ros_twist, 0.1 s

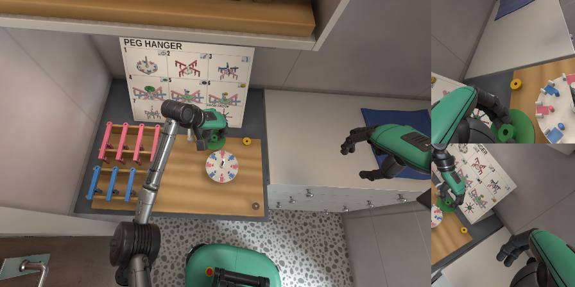R 452 -68 348, -1 -1 -100, 87 50 -2, 40, tips 15 19 124, 23 74 125, 7 74 125, -10 41 66, -22 39 60. L 560 239 97, -7 -3 -100, -62 78 2, 18, tips 15 -29 124, 23 -61 125, 6 -62 124, -10 -42 56, -22 -42 51. Base. Camera 256 215 747, 40 2 -92, 18 -98 6

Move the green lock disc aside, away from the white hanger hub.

right_twist: {linear: {x: 0.000, y: 0.000, z: 0.000}, angular: {x: 0.00, y: 0.00, z: 0.00}}
right_gripper: {position: 0.040}
right_thumb: {thumb_x: 0.000, thumb_y: 0.000, thumb_z: 0.000}
right_index: {index_x: 0.000, index_y: 0.000, index_z: 0.000}
right_middle: {middle_x: 0.000, middle_y: 0.000, middle_z: 0.000}
right_ring: {ring_x: 0.000, ring_y: 0.000, ring_z: 0.000}
right_little: {little_x: 0.000, little_y: 0.000, little_z: 0.000}
left_twist: {linear: {x: -0.012, y: 0.026, z: 0.138}, angular: {x: 0.00, y: 0.00, z: 0.00}}
left_gripper: {position: 0.003}
left_thumb: {thumb_x: 0.000, thumb_y: 0.000, thumb_z: 0.000}
left_index: {index_x: 0.000, index_y: 0.000, index_z: 0.000}
left_middle: {middle_x: 0.000, middle_y: 0.000, middle_z: 0.000}
left_ring: {ring_x: 0.000, ring_y: 0.000, ring_z: 0.000}
left_little: {little_x: 0.000, little_y: 0.000, little_z: 0.000}
cmd_vel: {linear: {x: 0.000, y: 0.000}, angular: {z: 0.00}}
